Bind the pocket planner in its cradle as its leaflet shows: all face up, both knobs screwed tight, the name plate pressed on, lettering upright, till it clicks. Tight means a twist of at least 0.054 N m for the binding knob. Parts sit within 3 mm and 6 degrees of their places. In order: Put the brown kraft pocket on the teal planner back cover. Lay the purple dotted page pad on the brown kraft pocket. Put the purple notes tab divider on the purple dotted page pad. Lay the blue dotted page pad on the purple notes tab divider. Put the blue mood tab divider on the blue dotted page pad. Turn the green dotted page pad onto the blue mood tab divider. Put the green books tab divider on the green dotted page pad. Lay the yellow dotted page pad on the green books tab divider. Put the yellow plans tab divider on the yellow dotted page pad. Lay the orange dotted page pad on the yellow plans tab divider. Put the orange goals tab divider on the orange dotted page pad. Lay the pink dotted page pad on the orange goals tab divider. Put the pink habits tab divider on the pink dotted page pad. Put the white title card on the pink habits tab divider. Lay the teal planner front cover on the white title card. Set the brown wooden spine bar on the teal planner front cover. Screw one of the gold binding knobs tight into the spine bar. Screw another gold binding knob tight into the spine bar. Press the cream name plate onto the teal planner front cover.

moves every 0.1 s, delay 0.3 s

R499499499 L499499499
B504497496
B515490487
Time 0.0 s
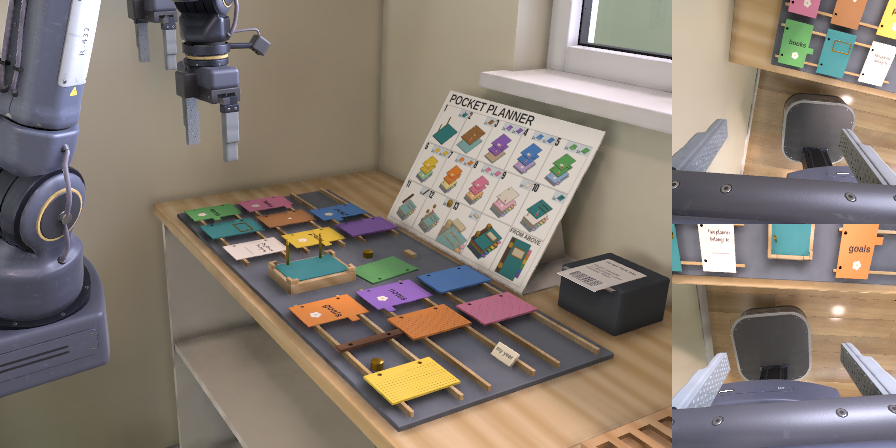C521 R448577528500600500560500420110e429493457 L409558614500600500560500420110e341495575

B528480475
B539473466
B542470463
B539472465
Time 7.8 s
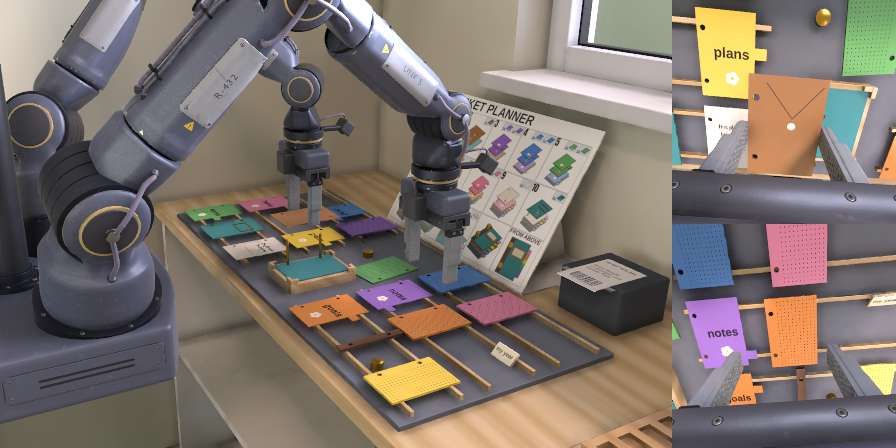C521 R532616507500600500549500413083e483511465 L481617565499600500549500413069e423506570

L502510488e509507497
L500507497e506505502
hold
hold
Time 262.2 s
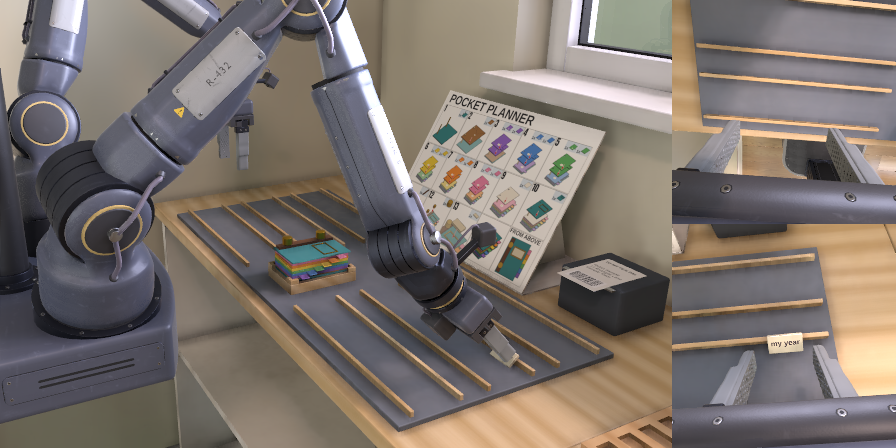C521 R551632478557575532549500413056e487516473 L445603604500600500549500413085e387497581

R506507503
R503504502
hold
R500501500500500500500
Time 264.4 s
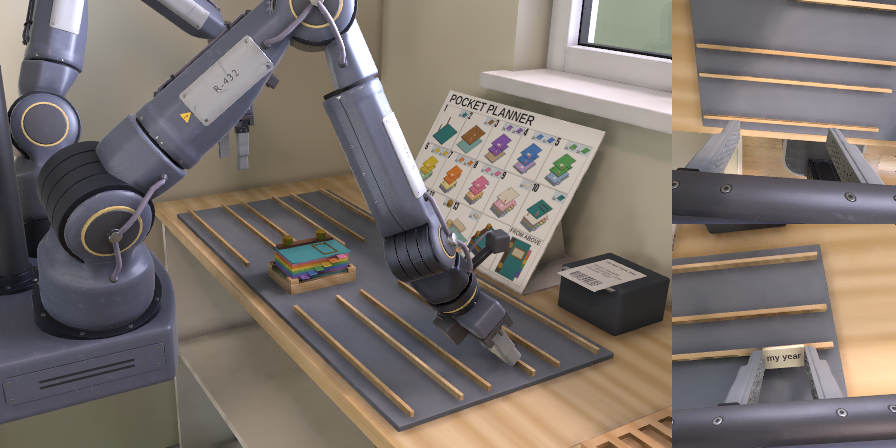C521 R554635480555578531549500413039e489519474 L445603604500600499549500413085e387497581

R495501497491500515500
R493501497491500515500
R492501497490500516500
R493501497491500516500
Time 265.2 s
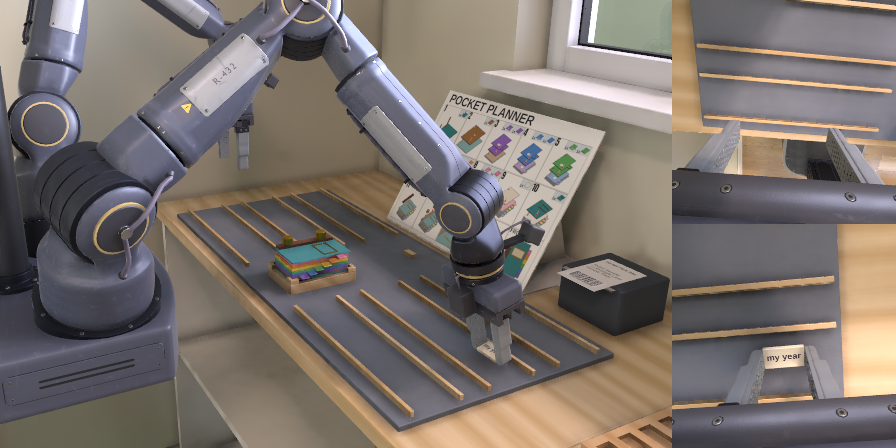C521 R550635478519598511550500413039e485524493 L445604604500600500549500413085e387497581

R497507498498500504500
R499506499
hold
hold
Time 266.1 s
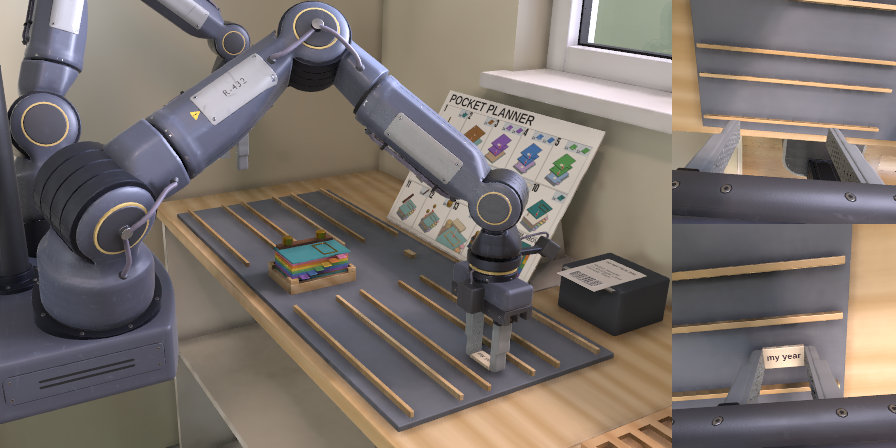C521 R548637477500600499549500413039e487534500 L445604604500600499549500413085e387497581

R500501499500500500511
R499499500
hold
hold
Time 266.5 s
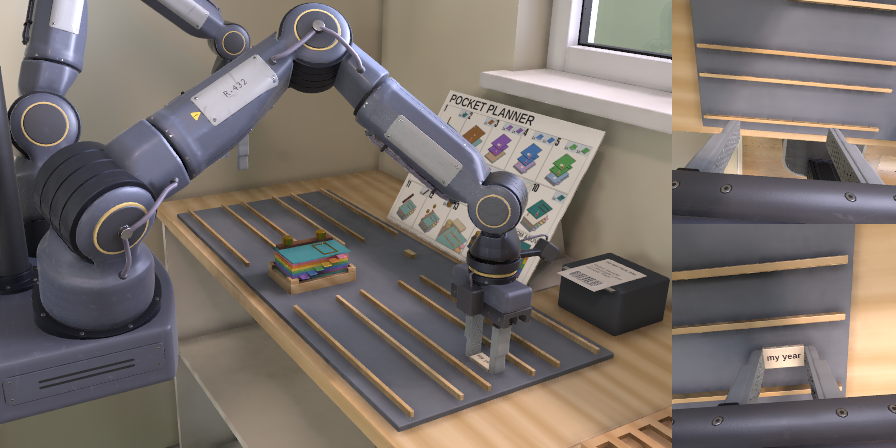C521 R548638477500600500549500413039e488534500 L445603604500600499549500413085e387497581

hold
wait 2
R500494499
R500488499500499500500
R499488499500495500500
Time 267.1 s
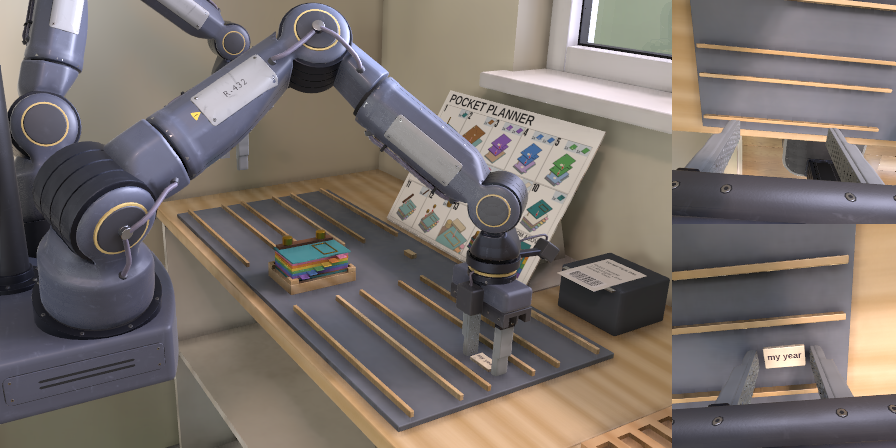C521 R548638477500600499549500413050e488534500 L445604604500600499549500413085e387497581

R499491500500490500500
R499495500500486500500
R500496500500483500500
R500497499500481500500
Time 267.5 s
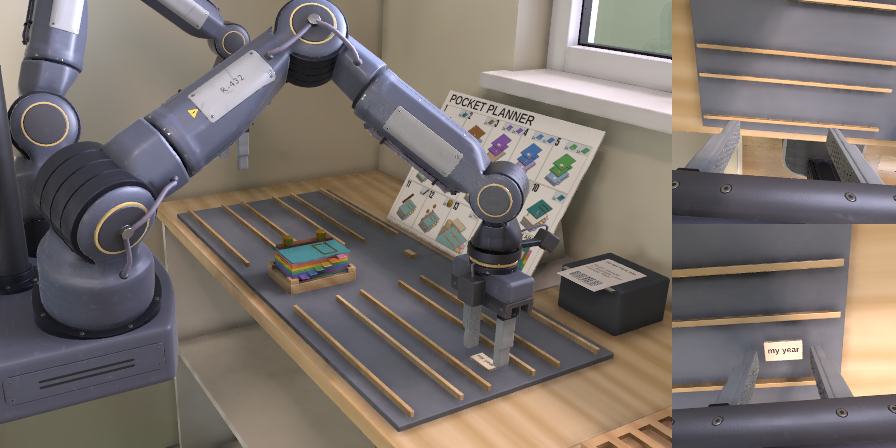C521 R548635477500600499553500415050e487533500 L445603604500600499549500413085e387497581

R500497499500481500500
R499497499500481500500
R499496500500481500500
R499496499500481500500
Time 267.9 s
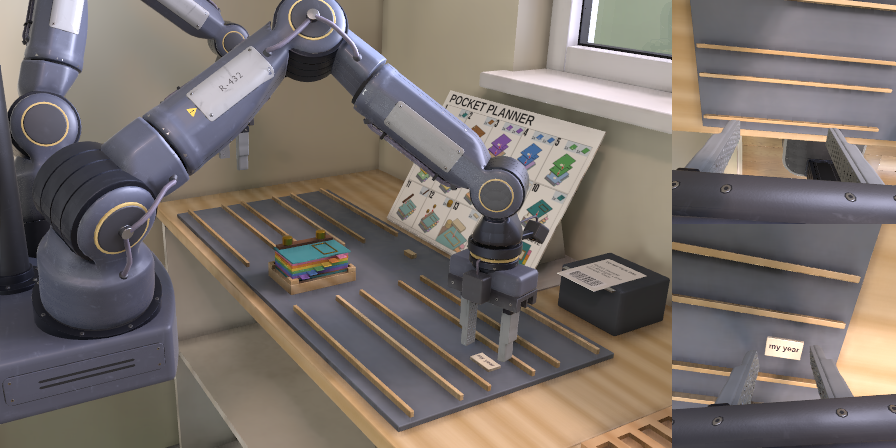C521 R548633477500600499572500431050e486530498 L445604604500600499549500413085e387497581

R499497499501481500500
R499497499501481500500e502494490
R500496499500481500500
R500497499500481500500
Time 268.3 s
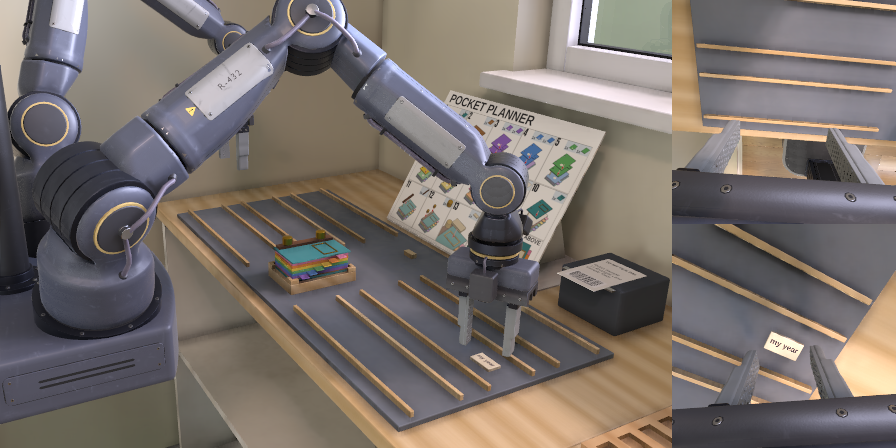C521 R548632477500600499588500453050e486528496 L445604604500600499549500413085e387497581

R500497500500481500500e499501502
R499497500500481500500
R499496500500481500500
R499496498500481499500e499499500
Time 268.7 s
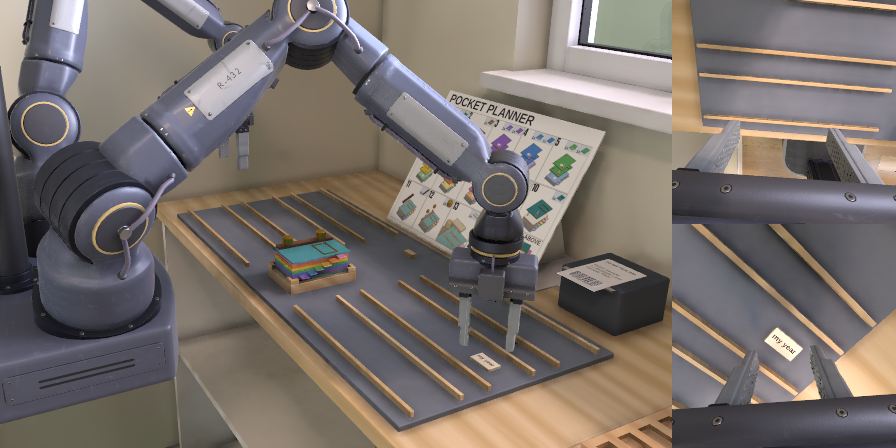C521 R548631477500600500598500479050e487526492 L445604604500600499549500413085e387497581

R500497499500481499500e499501504
R499497500500481500500
R500496500500481500490
R499497499500481500500e500500499
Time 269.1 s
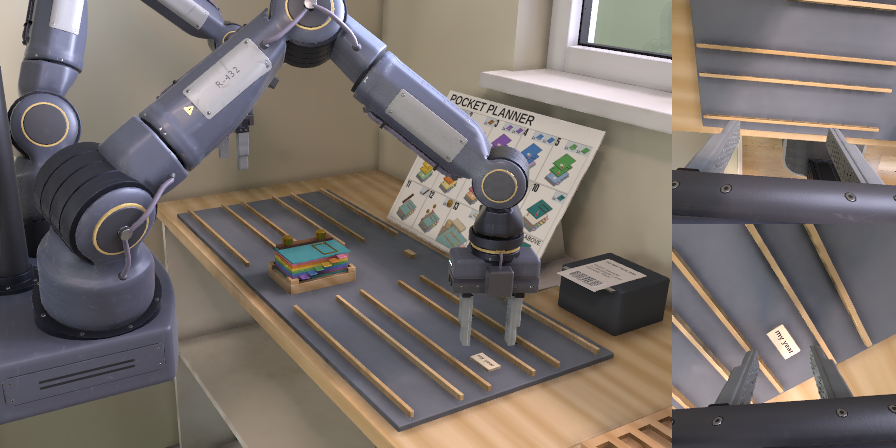C521 R548630477500600500600500506050e486525492 L445604604500600500549500413085e387498581

R500497499500481500500e499502503
R499497500500483500500
R499497500500486500500
R499498499500491500500
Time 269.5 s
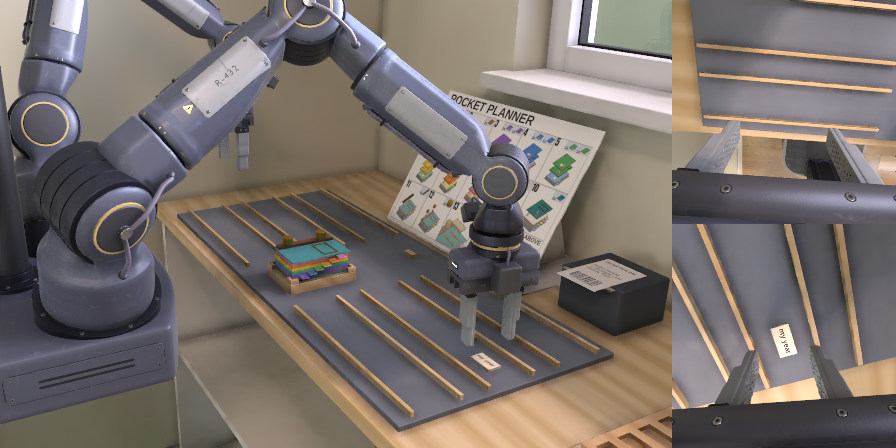C521 R548629477500600500594500534050e486525492 L445604604500600499549500413085e387497581

hold
hold
hold
hold
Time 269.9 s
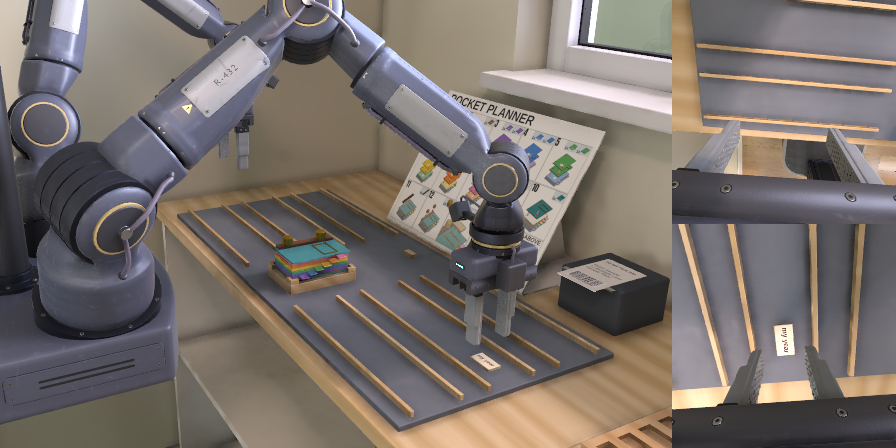C521 R548628477500600500587500550040e485524492 L445603604500600499549500413085e387497581

hold
R499505500
R499511500
R499517500
R500519500
R500518501
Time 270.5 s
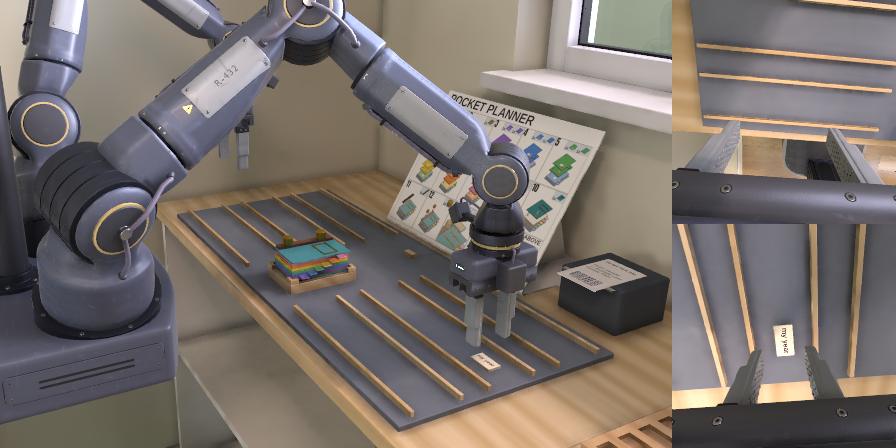C521 R548629477500600500587500549040e486525492 L445603604500600499549500413085e387497581

R500513500
R499507499
hold
hold
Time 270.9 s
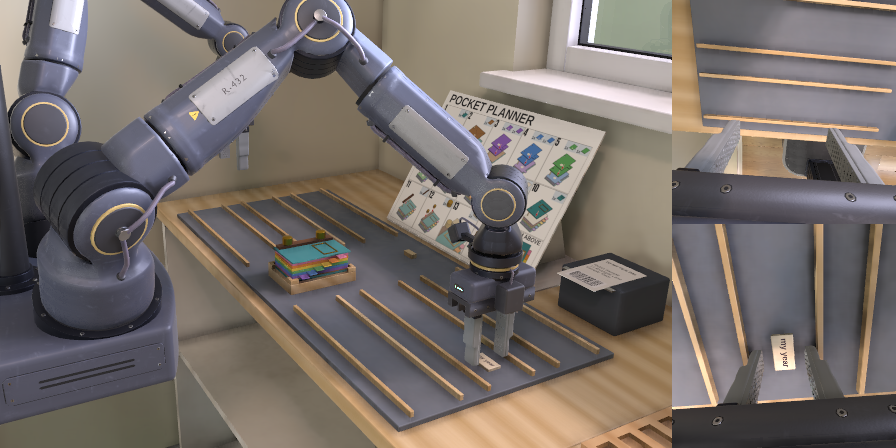C521 R548637477500600500587500549040e488529493 L445604604500600499549500413085e387497581

R499499500500500500460
hold
hold
hold
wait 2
